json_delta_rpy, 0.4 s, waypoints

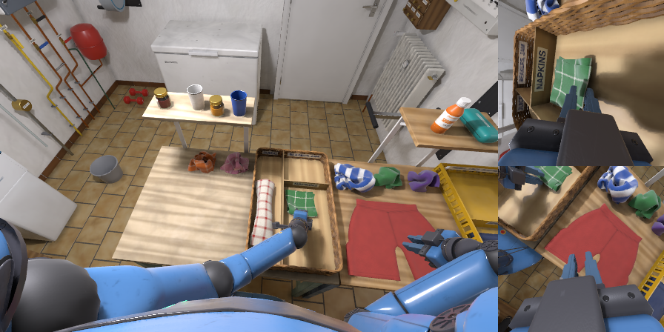R 347 -467 244, 40 14 -91, 72 -66 21, 18. L 499 -183 38, 67 -26 -70, -72 1 -69, 18. Base. Head 6 54. Camera 103 7 917, 58 6 -81, 10 -99 0

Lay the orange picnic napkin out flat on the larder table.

{"right": {"position": {"x": -0.2, "y": 0.2, "z": 0.1}}, "left": {"position": {"x": -39.1, "y": 18.1, "z": 64.6}, "rotation": {"roll": 0.0, "pitch": -0.1, "yaw": 0.0}}, "base": {"forward": 0.0, "left": -0.1, "turn_left": 0.0}}
